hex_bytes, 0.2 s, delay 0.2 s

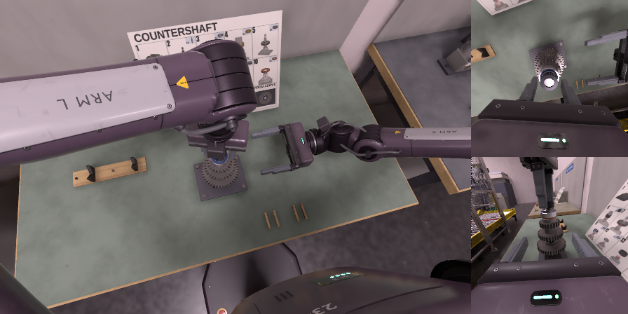R 91 562 222, -98 8 -20, -20 0 98, 90. L -13 501 198, 0 100 0, 100 0 -10, 47. Base. Camera 1577, 4 94 35, 100 -5 0

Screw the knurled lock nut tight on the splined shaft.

8008008008008008002D98037F37FA7FE805319919800800800
